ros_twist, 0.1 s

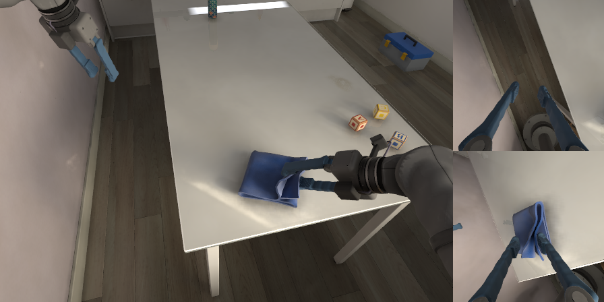R 653 -96 804, 19 70 -68, 10 -71 -70, 40. L 684 447 906, 27 4 -96, 13 -99 0, 44. Camera 272 -82 1290, 60 25 -76, 41 -91 2

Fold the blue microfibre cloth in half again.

right_twist: {linear: {x: 0.087, y: -0.049, z: 0.084}, angular: {x: -0.63, y: -0.09, z: -0.01}}
right_gripper: {position: 0.031}
left_twist: {linear: {x: 0.000, y: 0.000, z: 0.000}, angular: {x: 0.00, y: 0.00, z: 0.00}}
left_gripper: {position: 0.044}
